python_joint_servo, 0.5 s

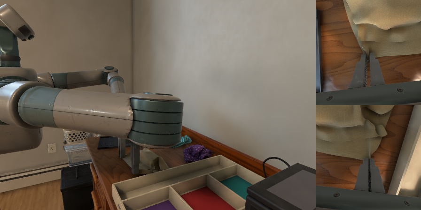R joints 91 56 -99 134 -95 84 -100, 439 -260 32, -1 0 -100, -4 -100 0, 2. L joints 100 4 -110 111 92 -69 102, 454 -72 13, 0 0 -100, -4 -100 0, 8. Torso joints 578. Base. Camera 158 -876 423, 52 84 -18, 85 -52 2
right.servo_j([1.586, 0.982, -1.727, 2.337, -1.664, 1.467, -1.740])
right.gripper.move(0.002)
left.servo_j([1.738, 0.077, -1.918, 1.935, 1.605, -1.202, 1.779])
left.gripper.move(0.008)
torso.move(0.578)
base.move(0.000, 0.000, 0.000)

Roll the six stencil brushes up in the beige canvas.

right.servo_j([1.586, 0.981, -1.727, 2.338, -1.664, 1.468, -1.738])
right.gripper.move(0.003)
left.servo_j([1.754, 0.082, -1.899, 1.952, 1.632, -1.215, 1.784])
left.gripper.move(0.004)
